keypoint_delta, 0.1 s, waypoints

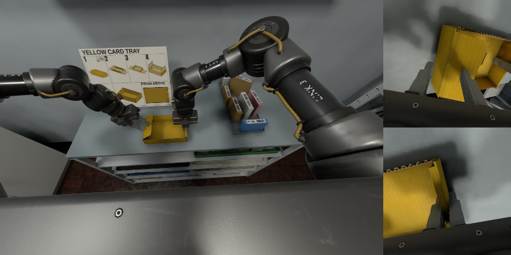R -30 567 349, 0 100 0, 100 0 7, 9. L -237 513 332, 42 91 4, 90 -42 7, 47. Base. Head -3 58. Camera 584, 0 85 53, 100 0 0

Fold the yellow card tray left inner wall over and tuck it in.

R500507501508500499491500498 L505505502503500499495503498 B500500500 E503498
